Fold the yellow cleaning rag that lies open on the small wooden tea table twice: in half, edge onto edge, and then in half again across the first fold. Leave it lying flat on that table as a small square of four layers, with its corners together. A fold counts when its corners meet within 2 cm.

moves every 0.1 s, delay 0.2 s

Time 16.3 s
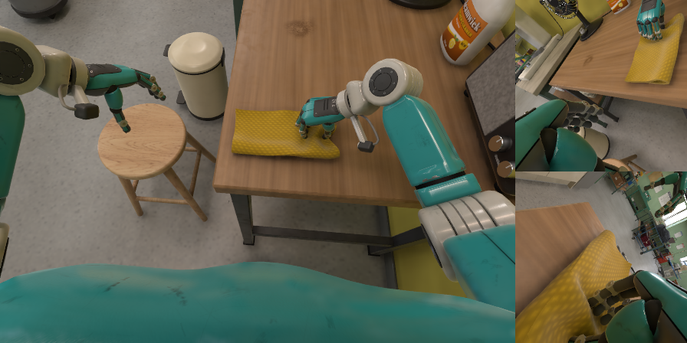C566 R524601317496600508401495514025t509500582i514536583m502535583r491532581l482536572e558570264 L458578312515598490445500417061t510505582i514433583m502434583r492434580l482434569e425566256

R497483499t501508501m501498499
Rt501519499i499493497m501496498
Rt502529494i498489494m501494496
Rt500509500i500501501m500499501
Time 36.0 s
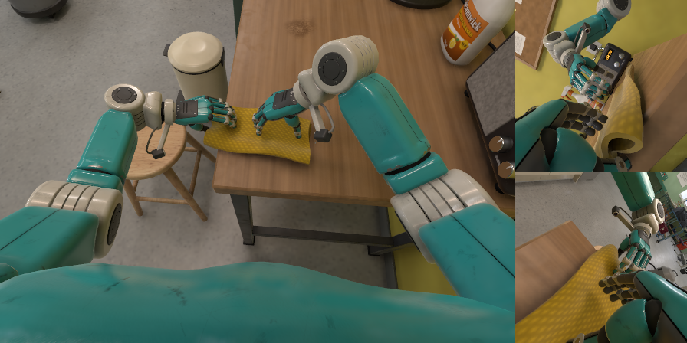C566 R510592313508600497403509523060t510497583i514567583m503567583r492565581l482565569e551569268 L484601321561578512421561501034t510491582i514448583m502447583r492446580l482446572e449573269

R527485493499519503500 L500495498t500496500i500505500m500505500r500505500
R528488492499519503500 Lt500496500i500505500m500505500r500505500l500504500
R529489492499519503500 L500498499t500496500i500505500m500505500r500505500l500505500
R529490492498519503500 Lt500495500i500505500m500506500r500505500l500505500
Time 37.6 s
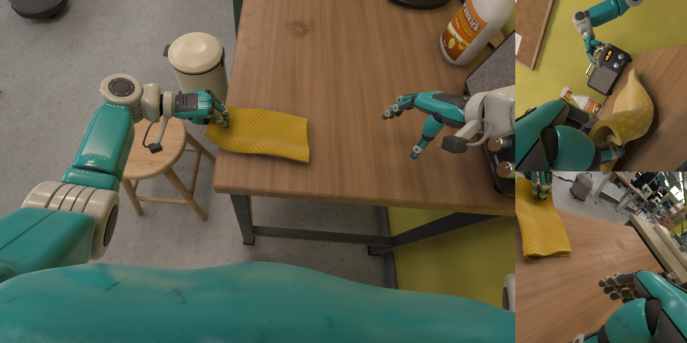C566 R553578302483598495470500596060t510496582i514566583m502566583r492566581l482566569e572571242 L485597321556582512417556503004t510481583i516467583m501468584r491470581l482469572e447573269

hold
L500498499i497517491
hold
hold
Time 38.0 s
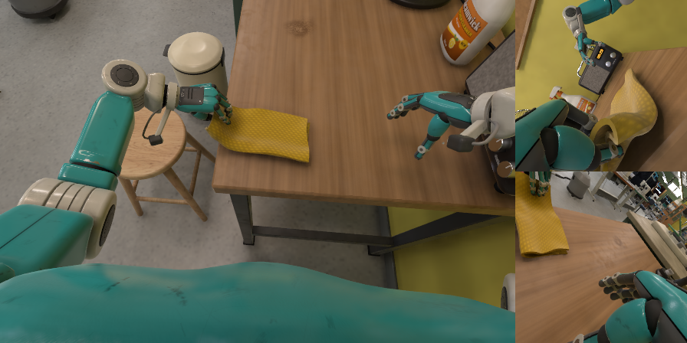C566 R554578302483598495471500596060t510496582i514566583m502566583r492566581l482566569e572571242 L486595321550586511413550505003t509481583i514467583m501468583r491470581l482470572e446573269

hold
hold
R499500499
R498500499 L499499499
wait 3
L502494498501500504500
L506489497501501509500
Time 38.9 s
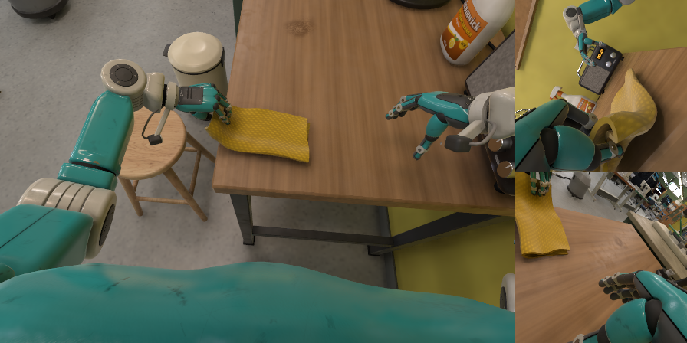C566 R553578302483598495471500596060t510496582i514566583m502566583r492566581l482566569e572571242 L486595321550586511414550505003t509480583i515467583m501468583r491470581l482470572e446572269

L512485497501501514500
L517484496501501517500
L521486495501502519500
L524490495501502519500
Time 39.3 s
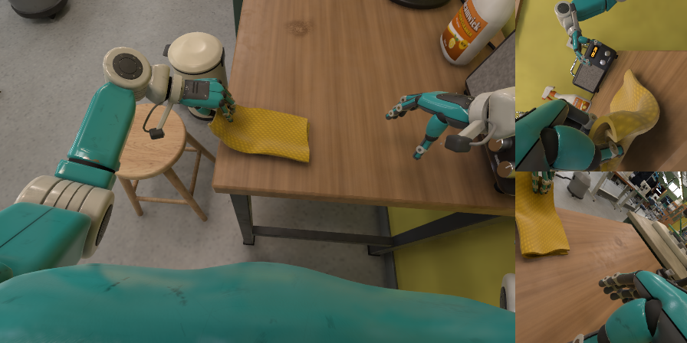C566 R553578302483598495471500596060t510496582i514566583m502566583r492566581l482566569e572571242 L489591320537592511407537506003t510481584i515467583m501468583r491470581l483470572e446571270

L525495495501502519500
L526499495501502519500
L525503495501502519500
L525506494501501519500
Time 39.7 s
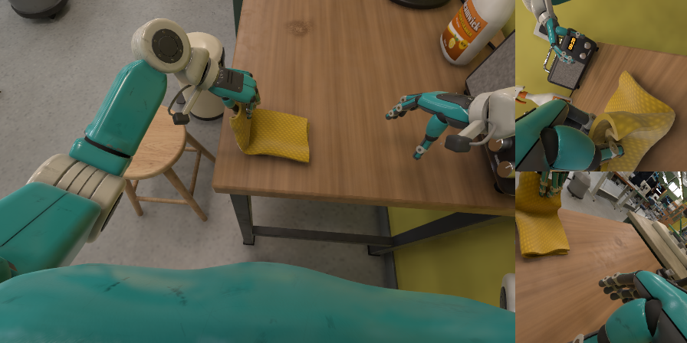C566 R553578302483598495471500596060t510496582i514566583m502566583r492566581l482566569e572571242 L497588319514598512401513509003t510481584i515467583m501468583r491471581l483470572e450569275

L524509494501501519500
L522511495501502519500
L519513496501502518500
L517513496501502516500t504465482
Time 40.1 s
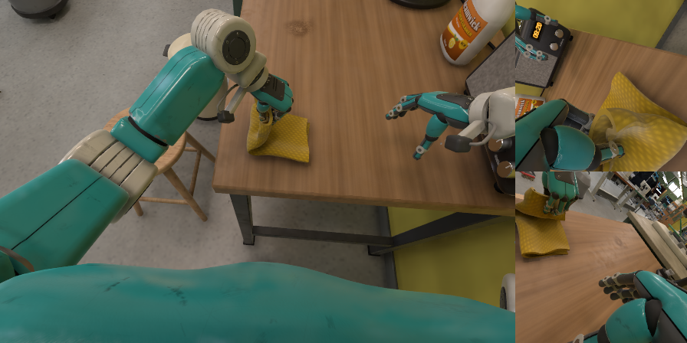C566 R553578302483598495471500596060t510496582i514566583m502566583r492566581l482566569e572571242 L507591317486598513402485511003t510481584i515467583m501469583r491471581l483470572e459566280

L513511496501501513500
L508509497501501510500m502508496
L503505498
hold
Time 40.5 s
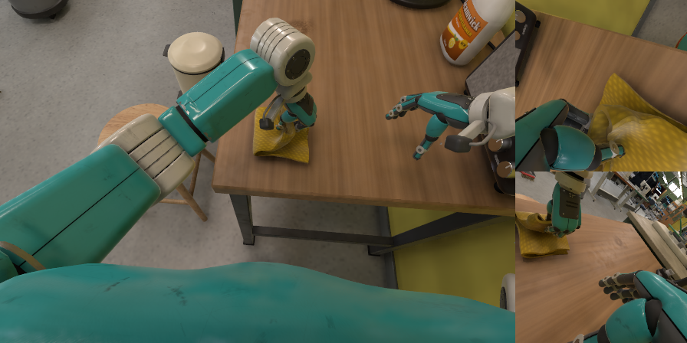C566 R553578302483598495471500596060t510496582i514566583m502566583r492566581l482566569e571571242 L514596316464592515408462513003t510481584i515468583m501469582r491471581l483470572e470562282

L499499499500500500500
R499499499
hold
L500499496502503500500
L502499491506510499500
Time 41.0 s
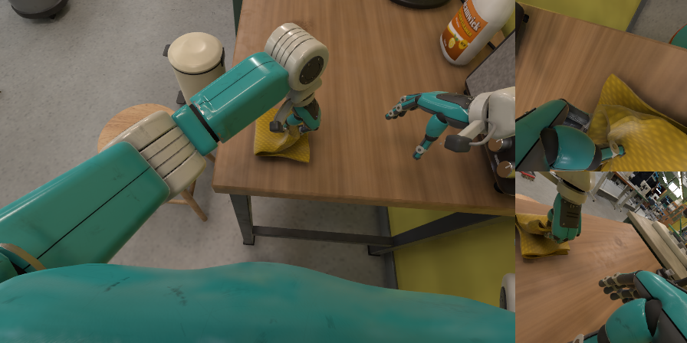C566 R553578302483598495471500596060t510496582i514566583m502566583r492566581l482566569e571571242 L515598316460590515410458513003t511481584i515468583m503469583r491471581l483470572e472562282

L503499490506511499500t503469485i498513493m501505497r500498500l499499500
L502499494t500485494i499499499m500493500r498488502l496487502
L503498497501502500500t499506499i500482501m499479501r499480501l498475501
L503498498t499515499i500477500m499479500r501474500l499474499
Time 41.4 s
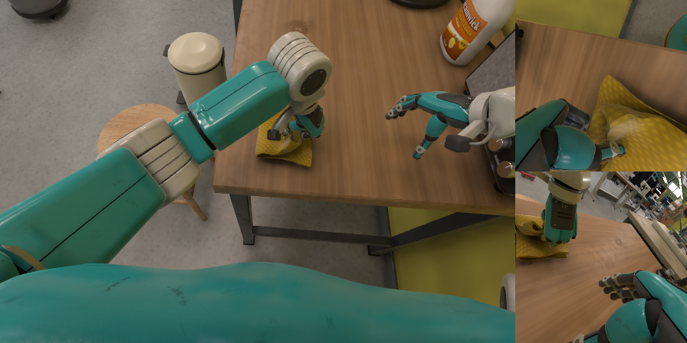C566 R553578302483598495471500596060t510496582i514566583m502566583r492566581l482566569e571571242 L516597314463589525412458520004t511481584i514467583m504468583r491469581l482470572e471563281

L503498498t499518499i500479498m499484499r502483498l501484499
L502498498t500512499i500490499m499491499l502494499
L502498498t500504499l501496499
L503498498m500498500l501497499e502494504
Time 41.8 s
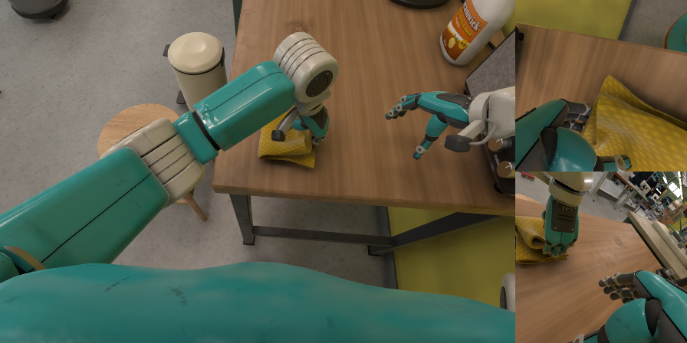C566 R553578302483598495471500596060t510496582i514566583m502566583r492566581l482566569e571571242 L518597313463589526412457521039t510494582i514444583m503446583r491444581l481445573e472563281

L503498498t500499500i500501500e501493505
L503498498e502494504
L503498498l500498499e503495503
L503497498e503494503
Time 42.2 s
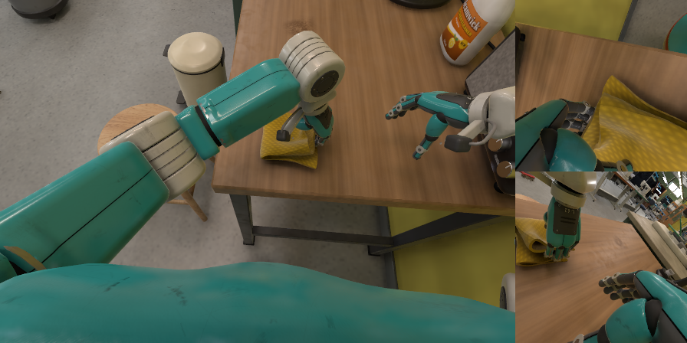C566 R553578302483598495471500596060t510496582i514566583m502566583r492566581l482566569e571571242 L519596313463589526412457521043t510495582i514443583m503443583r492443580l482443573e473561282

L507494497e506492504
L514491495e512488504
L511481495500498497500l499497499e505486507
L499468497499496493500e490488509
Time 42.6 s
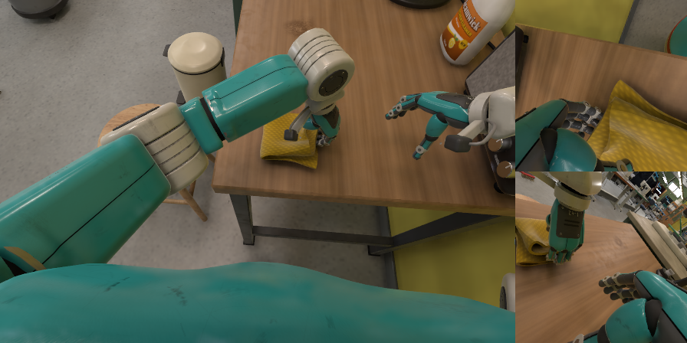C566 R553578302483598495471500596060t510496582i514566583m502566583r492566581l482566569e571571242 L524594312463589526412457521042t510495582i514443583m503443583r492443580l483443573e475558284

L483464499499494490500
L469469500499494489500
L459477501499494488500
L454485502499494489500
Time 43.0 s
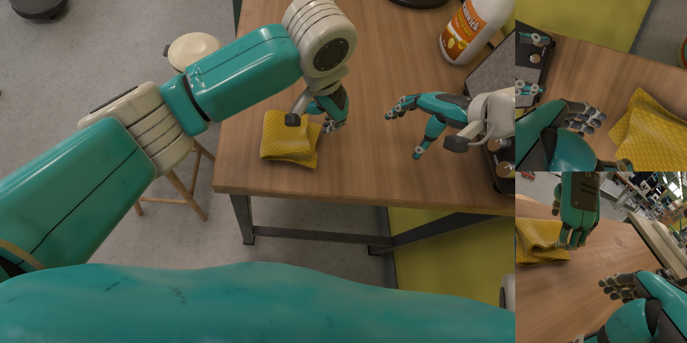C566 R553578302483598495471500596060t510496582i514566583m502566583r492566581l482566569e571571242 L519582312473594522406469515042t510495582i514443583m503443583r492443580l482442572e466556287

L453490502499493489500
L453494502499494489500
L454497502499494489500
L456498502499494490500
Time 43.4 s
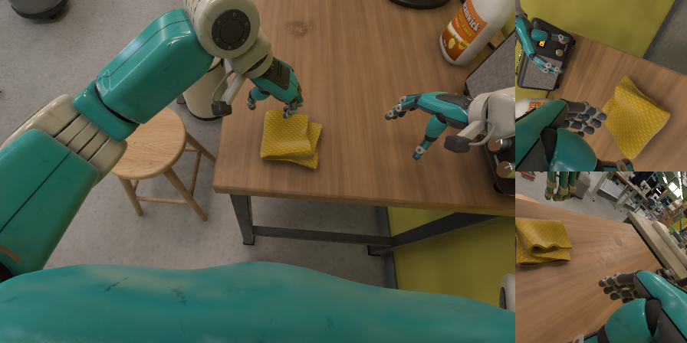C566 R553578302483598495471500596060t510496582i514566583m502566583r492566581l482566569e571571242 L503577313485597519402483507042t510495582i514443583m503443583r492443580l482442572e451558284

L463499502499495492500
L471500501499496494500
L482500500499498496500
L492500499500499498500
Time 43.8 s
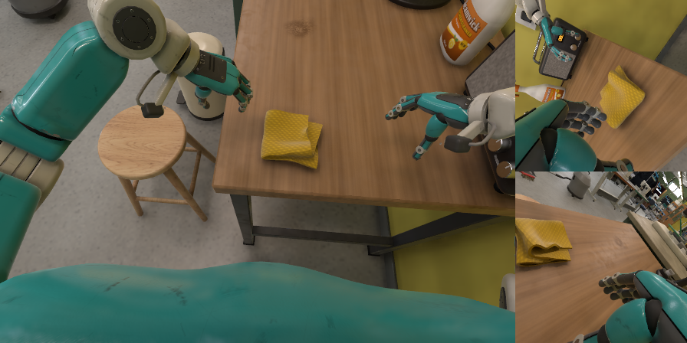C566 R553578302483598495471500596060t510496582i514566583m502566583r492566581l482566569e572571242 L486577314497598517400497500042t510495582i514443583m503443583r492443580l482442572e436559276

hold
L500500499
hold
R498500499t500505500i500495500m500495500r500496500l500498501
R491501503502496499500t500509500m500491500l500493503
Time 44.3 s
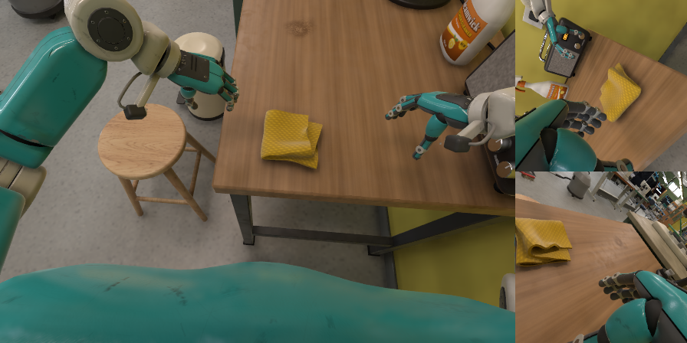C566 R553578302483598495471500596060t510496582i514566583m502566583r492566581l482566569e572571242 L483577314500599517400500498042t510495582i514443583m503443583r492443580l482442572e432559274

R482502509504492498500t500503500i500496500m500496500r500496500l500493503
R472504514505487498500t500502500i500496500m500496500r500496500l500498501
R464506518506483498500t500499500i500499500m500500499r500495500l500498501
R461509519506482497500t500508500i500497500m500497499
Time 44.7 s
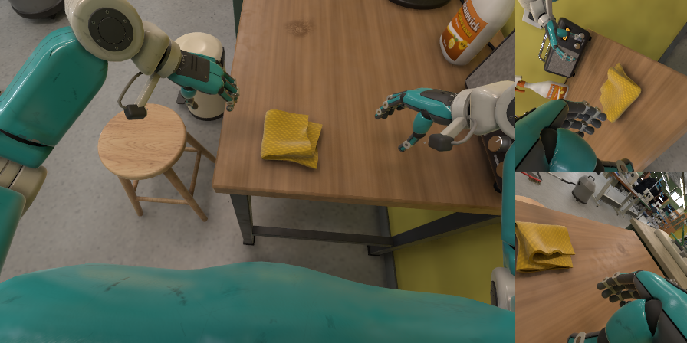C566 R548579305485599497463497593048t510502583i514561583m503560583r492562581l482560572e571572244 L483577314499599517400500498042t510495582i514443583m503443583r492443580l482442572e432559274

R462511519507482497500t500502500m500498500
R463515518507481497500t500501499
R466520517507481497500t501507499i500495500m500497500
R472527514507482497500t500499500i500500499m500499500
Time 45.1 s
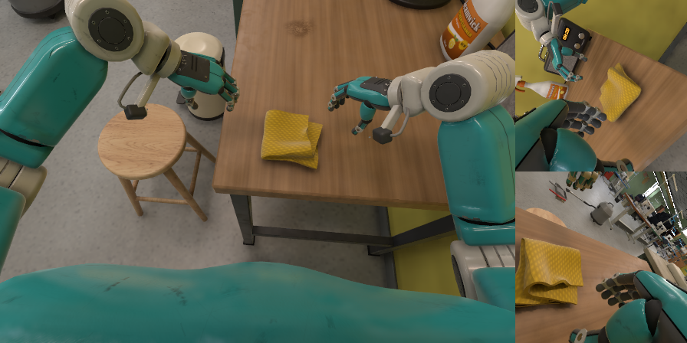C566 R531585314490599503437491578042t510505583i514557583m503557583r492557581l482559572e563573255 L483577314499599517400500498042t510495582i514443583m503443583r492443580l482442572e432559274

R480532509507483497500t500498500i500501500m500501500
R489528504504489498500i500502500
R497521501m500501500
R500514499
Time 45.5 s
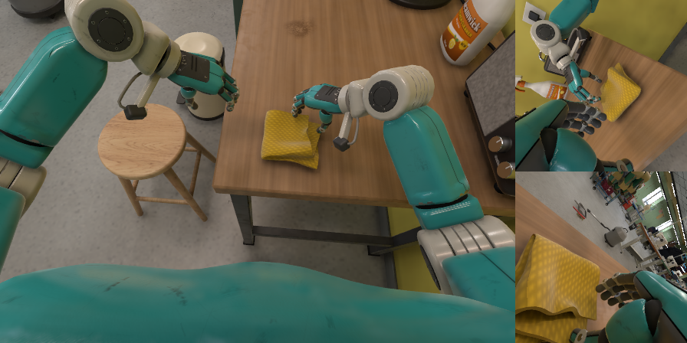C566 R522596319493599509422489561041t510506582i514557583m503556583r492557581l482559572e558574258 L483577314499599517400500498042t510495582i514443583m503443583r492443580l482442572e432559273

R501509498
R501505498
R501504499500500500500
hold
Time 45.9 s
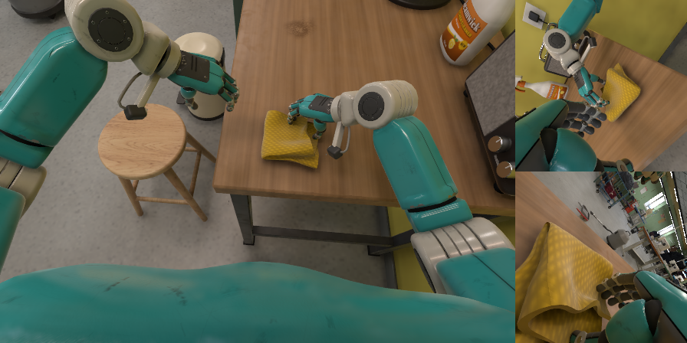C566 R522600320493599510421488560042t510505582i514558583m503557583r492557581l482559572e557575257 L483577314499599517400500498042t510495582i514443583m503443583r492443580l482442572e432559274

hold
R501504498t500502500i500498500r500496500l500496500
R502504497t501512499i500493500m500497500r500494500l500494500
R503504497t502523496i500488499m500494499
R503504497t503529493i500483499m500491499
Rt503524493i500483498m500491499r500496500l500497500
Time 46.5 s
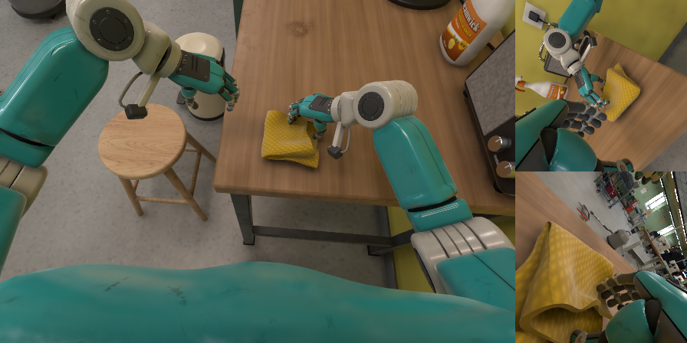C566 R522600320493599510421489560041t509506582i514558582m503557583r492554581l482554573e557575258 L483577315500599517400500498042t510495582i514443583m503443583r492443580l482442572e432559274

R503503497t502517494i500482497m500491499r500494500l500494500 L500499499
R504503496t501506498i500484497r500493500l500493500
R504503495t500501501i500487498r500494500l500494500
R504503496t500496502i499490498r500495500l500495500
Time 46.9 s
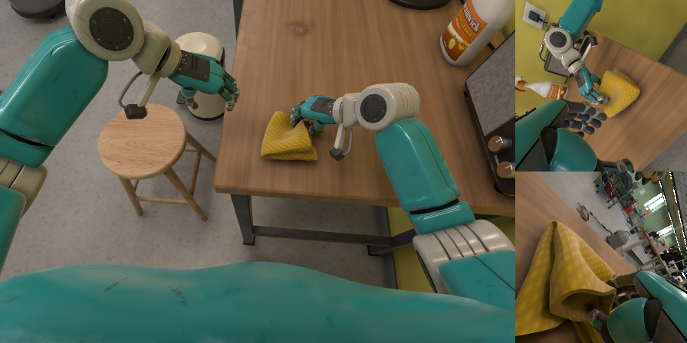C566 R523601319492599510421488560007t511532577i514550583m503547582r492547581l482548572e558575256 L483577314500599517400500498042t510495582i514443583m503443583r492443580l482442572e432559274

Rt500495503i500492499m500498500
R503503497t500494502r500498500
Rt500493503i500494500l500499500
Rt500493503
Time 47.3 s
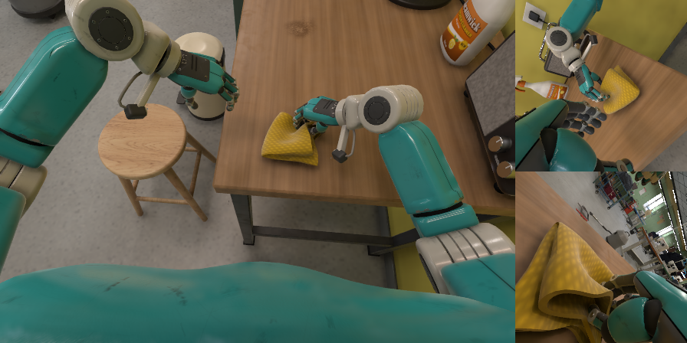C566 R524601319492599510421487560008t511529578i514549583m502545582r492542581l482543572e558575256 L483577314500599517400500498042t510495582i514443583m503443583r492443580l482442572e432559274

Rt499493502i500495499m500500501
Rr500499500l500499500
R502503498i500495499
R502499498t499491502i500498500m500502500r500503500l500503501
R502496497t499484502i500504500m500508500r500511500l499511501
